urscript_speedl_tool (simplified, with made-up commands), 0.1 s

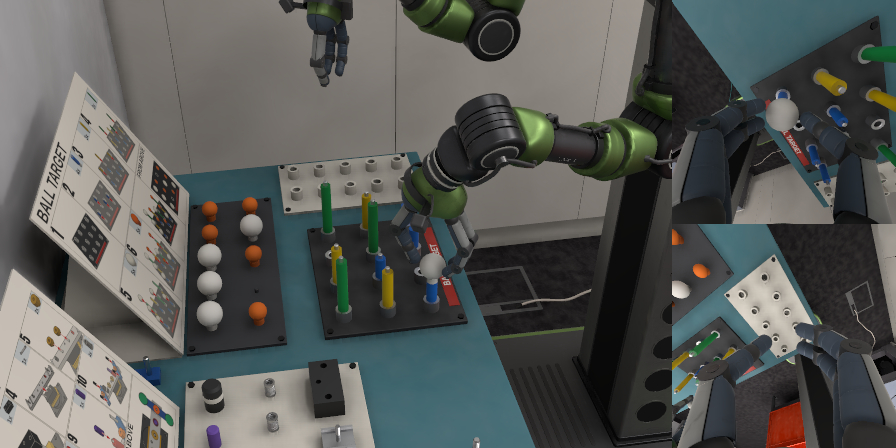R -37 637 1332, 0 100 0, 34 0 94, 26, tips 0 -22 146, 12 21 147, -12 21 147. L 109 749 939, 0 100 0, -90 0 44, 38, tips 0 27 144, 12 -28 146, -12 -29 146. Base. Camera 843, -2 59 81, 100 4 0

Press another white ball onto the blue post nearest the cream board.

right: speedl(in_tool([0.000, 0.000, 0.000, 0.00, 0.00, 0.00]), a=5)
right: rq_move(202)
right: set_thumb([0.000, 0.000, 0.000])
right: set_index([0.000, 0.000, 0.000])
right: set_middle([0.000, 0.000, 0.000])
left: speedl(in_tool([-0.013, 0.087, -0.104, 0.00, 0.00, 0.00]), a=5)
left: rq_move(159)
left: set_thumb([0.000, 0.000, 0.000])
left: set_index([0.000, 0.000, 0.000])
left: set_middle([0.000, -0.003, 0.010])
set_base([0.000, 0.000, 0.00])
